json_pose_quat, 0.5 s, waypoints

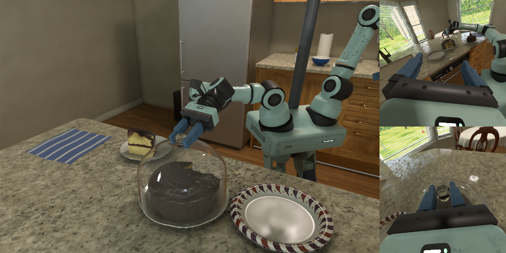R 397 -667 200, 60 -72 -36, -77 -64 1, 35. L 273 117 286, 20 -98 -7, -90 -16 -40, 94. Camera 1025 -790 532, -88 21 -42, 24 97 -2
{"right": {"position": [0.397, -0.667, 0.200], "rotation": [0.242, 0.747, -0.347, 0.513], "gripper": 0.035}, "left": {"position": [0.273, 0.117, 0.286], "rotation": [0.313, 0.461, -0.568, 0.607], "gripper": 0.094}}

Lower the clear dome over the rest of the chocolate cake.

{"right": {"position": [0.396, -0.667, 0.201], "gripper": 0.020}, "left": {"position": [0.272, 0.118, 0.286]}}
